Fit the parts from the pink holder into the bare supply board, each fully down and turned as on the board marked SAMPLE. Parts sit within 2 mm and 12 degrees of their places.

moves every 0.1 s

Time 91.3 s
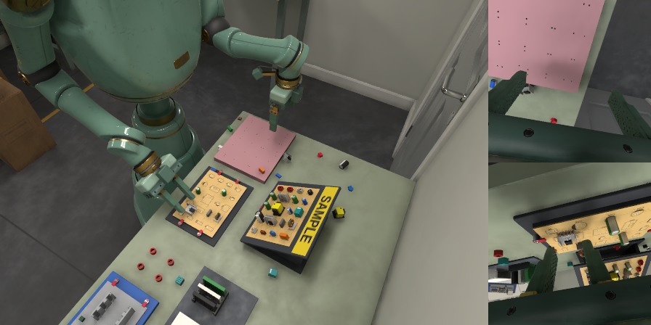C551 R468684363561571465551499586033e378624422 L533674432500600501551499586110e483632482

hold
hold
R501502500
R502505499
R502507498499500500503
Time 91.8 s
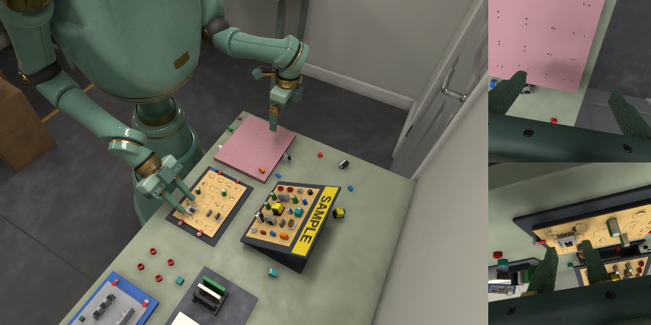C551 R468686363561571465551499586033e378624422 L533674432500600501551499586110e483632482

R502507498
R502506498500500500497
R503505499
R502503499
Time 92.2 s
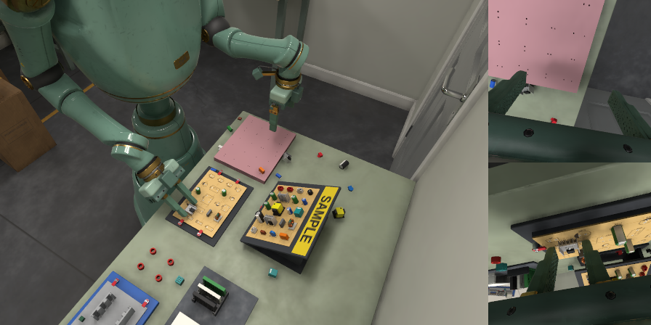C551 R469689362561570464551500586033e380625420 L533674432500600501551499586110e483632482

hold
hold
hold
R500500500500501500503
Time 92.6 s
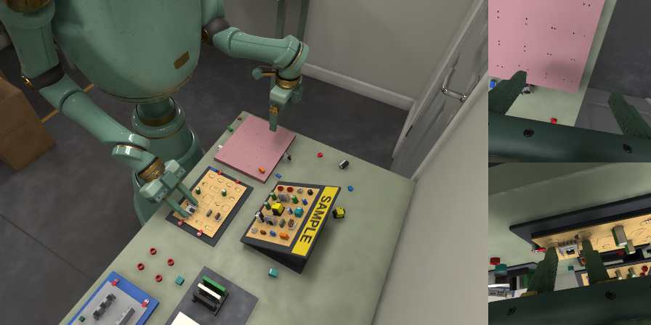C551 R469689362561570464551500586035e380626420 L533674432500600501551499586110e483632482

hold
R500500500500500500497
hold
hold
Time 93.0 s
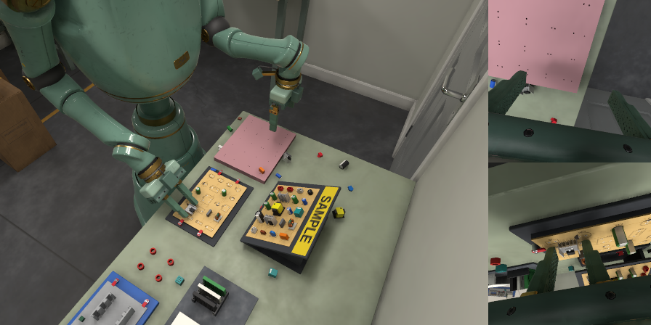C551 R470689362561570464551500586033e380626421 L533674432500600501551499586110e483632482

R500499501500500500496
hold
R500500500500500500496
hold
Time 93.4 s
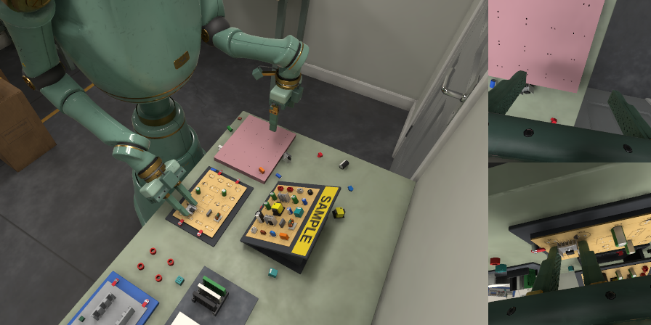C551 R470689362561570464551500586025e380626421 L533674432500600501551499586110e483632482

R500500500500500500496
hold
R499499500500500500496
hold
R500500500
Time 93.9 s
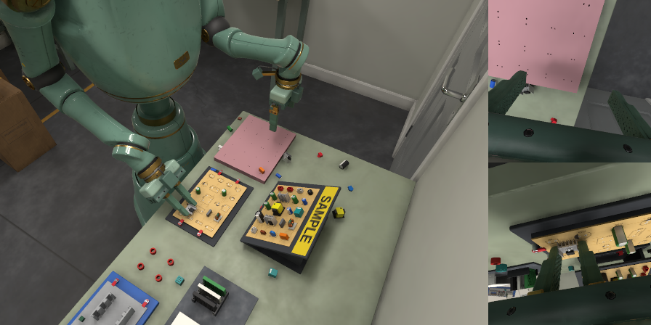C551 R469689362561570464551500586024e380625421 L533674432500600501551499586110e483632482

hold
hold
hold
Re495500493
Re487500480
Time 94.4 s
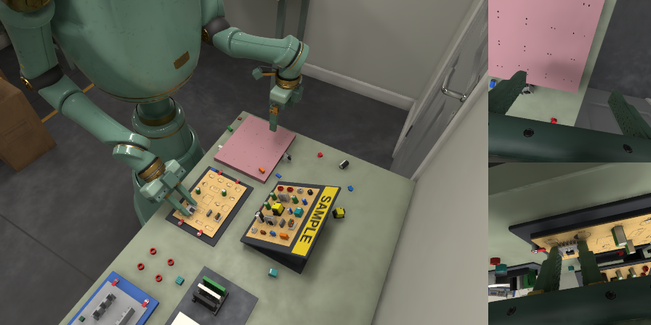C551 R470689362561570464551500586024e380626420 L533674432500600501551499586110e483632482

Re482500470
Re483499466
Re485498464
Re487498463
